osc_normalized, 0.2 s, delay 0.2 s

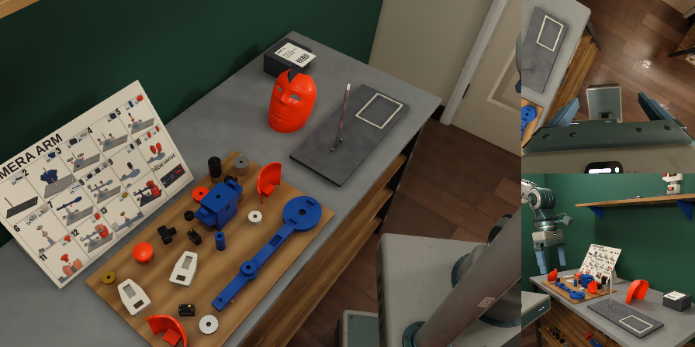R 403 -86 342, 14 0 -99, 1 -100 0, 110. Base. Camera -378 431 946, 62 7 -78, 12 -99 0

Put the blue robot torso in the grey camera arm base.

[0.000, 0.000, 0.000, 0.000, 0.000, 0.000, -1.00, 0.099, 0.005, 0.184]
